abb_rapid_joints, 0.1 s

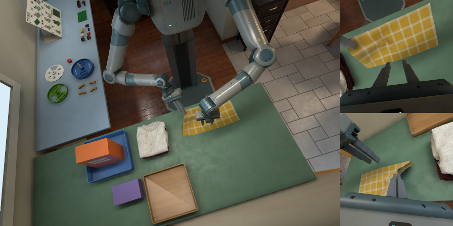R joints 10 40 -57 127 0 -64 90, 478 -122 114, 63 28 -72, -16 -86 -48, 2. L joints 68 13 -96 82 69 -77 -116, 588 -2 118, 0 1 -100, 16 99 0, 44. Torso joints 895. Base. Camera 950 -146 1244, -40 -5 -91, 24 96 -16
T_ROB_R: MoveAbsJ [10.5,39.7,-56.6,126.8,-0.4,-63.5,89.6], vmax, fine, tool0;
T_ROB_R: g_MoveTo 2.3;
T_ROB_L: MoveAbsJ [67.6,12.5,-95.6,82.4,69.1,-77.5,-116.1], vmax, fine, tool0;
T_ROB_L: g_MoveTo 44.1;
Set_torso [894.5];
Set_base [0.0,0.0,0.0];

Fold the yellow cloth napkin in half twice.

T_ROB_R: MoveAbsJ [10.4,39.8,-56.7,126.7,-0.4,-63.4,89.6], vmax, fine, tool0;
T_ROB_R: g_MoveTo 0.0;
T_ROB_L: MoveAbsJ [68.1,5.0,-95.9,74.6,70.1,-77.2,-120.9], vmax, fine, tool0;
T_ROB_L: g_MoveTo 41.1;
